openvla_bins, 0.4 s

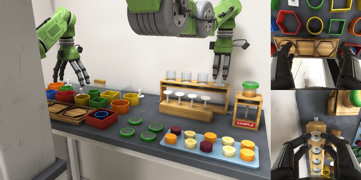R 349 -61 895, 2 95 31, -44 29 -85, 23, tips 19 -19 146, 18 20 146, -18 21 146, -18 -20 146. L -277 -41 941, 2 95 31, 90 12 -43, 126, tips 18 74 147, 18 -74 147, -18 -74 147, -18 74 147. Base. Camera 387, -2 -95 -31

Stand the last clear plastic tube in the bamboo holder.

127 134 130 128 128 128 17 128 128 128 128 128 128 128 128 128 128 128 128 128 128 128 128 128 128 255 128 128 128 128 128 128 128 128 128 128 128 128 128 128 128
